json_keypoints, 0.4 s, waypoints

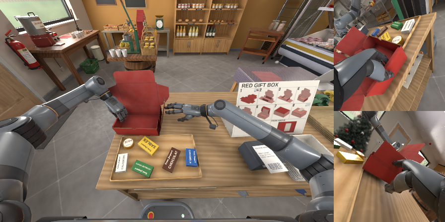R 540 -66 895, 14 51 -85, 22 82 53, 80, tips 17 39 123, 32 130 109, 6 142 111, -21 133 108. L 564 285 870, 0 2 -100, 50 87 2, 5, tips 17 -43 123, 26 -71 124, 6 -59 128, -13 -55 120. Base. Head 0 46. Camera 130 0 1381, 70 0 -72, 0 -100 0
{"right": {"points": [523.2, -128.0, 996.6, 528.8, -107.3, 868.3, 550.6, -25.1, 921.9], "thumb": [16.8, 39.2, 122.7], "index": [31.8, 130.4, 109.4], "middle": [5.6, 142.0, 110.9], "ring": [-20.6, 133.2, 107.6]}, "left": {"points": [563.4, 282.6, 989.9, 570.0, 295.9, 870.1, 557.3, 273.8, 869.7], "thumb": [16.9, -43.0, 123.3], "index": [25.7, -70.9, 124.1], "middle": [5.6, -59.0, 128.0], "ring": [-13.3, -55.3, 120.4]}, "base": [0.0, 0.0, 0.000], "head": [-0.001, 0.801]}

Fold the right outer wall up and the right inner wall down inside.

{"right": {"points": [531.3, -112.8, 994.5, 536.0, -86.3, 867.4, 550.8, -5.3, 924.1], "thumb": [16.9, 38.2, 122.7], "index": [32.8, 134.4, 105.4], "middle": [5.6, 136.5, 115.9], "ring": [-20.3, 132.7, 107.3]}, "left": {"points": [564.9, 279.0, 988.1, 569.9, 293.2, 868.6, 560.2, 275.7, 867.8], "thumb": [15.8, -74.8, 105.3], "index": [25.7, -63.8, 122.2], "middle": [5.6, -28.1, 109.4], "ring": [-13.2, -55.6, 120.5]}, "base": [0.1, 0.0, 0.000]}
